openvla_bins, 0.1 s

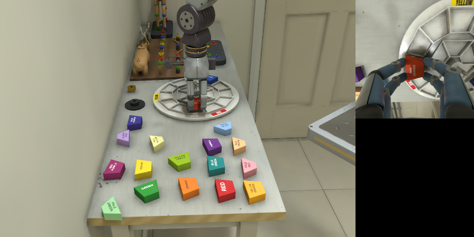R 56 -51 1016, 4 84 54, 0 -54 84, 33, tips 18 -24 146, 18 25 146, -18 24 146, -18 -23 146. Base. Camera 550, -5 -84 -54

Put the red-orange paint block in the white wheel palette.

129 130 129 128 129 128 36 128 128 128 128 128 128 128 128 128 128 128 128 128 128 128
